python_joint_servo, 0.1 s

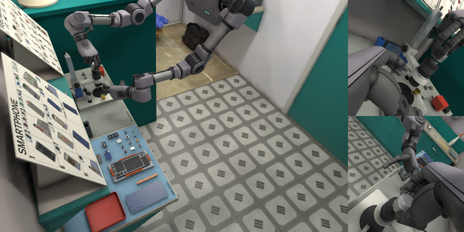R joints 60 -2 45 37 -105 -86, 646 -154 1063, 2 0 -100, -13 99 0, 28, tips 15 24 124, 22 67 126, 5 68 125, -12 42 56, -28 40 51. L joints 27 -10 67 61 -61 1, 602 -50 989, -18 -92 -34, -98 20 -1, 78, tips 15 0 124, 25 -93 125, 5 -94 125, -11 -40 66, -27 -37 60. Torso joints 569. Base. Camera 977 945 1857, -43 -53 -73, -81 59 5
right.servo_j([1.048, -0.027, 0.783, 0.652, -1.825, -1.508])
right.gripper.move(0.028)
right.move_thumb(0.015, 0.024, 0.124)
right.move_index(0.022, 0.067, 0.126)
right.move_middle(0.005, 0.068, 0.125)
right.move_ring(-0.012, 0.042, 0.056)
right.move_little(-0.028, 0.040, 0.051)
left.servo_j([0.475, -0.181, 1.167, 1.057, -1.070, 0.024])
left.gripper.move(0.078)
left.move_thumb(0.015, 0.000, 0.124)
left.move_index(0.025, -0.093, 0.125)
left.move_middle(0.005, -0.094, 0.125)
left.move_ring(-0.011, -0.040, 0.066)
left.move_little(-0.027, -0.037, 0.060)
torso.move(0.569)
base.move(0.000, 0.000, 0.000)

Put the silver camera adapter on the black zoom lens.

right.servo_j([1.048, -0.027, 0.783, 0.653, -1.826, -1.507])
right.gripper.move(0.014)
right.move_thumb(0.017, 0.045, 0.118)
right.move_index(0.021, 0.055, 0.122)
right.move_middle(0.005, 0.058, 0.122)
right.move_little(-0.027, 0.040, 0.051)
left.servo_j([0.594, -0.220, 0.972, 1.143, -0.951, -0.027])
left.move_middle(0.005, -0.093, 0.125)
left.move_little(-0.027, -0.037, 0.059)
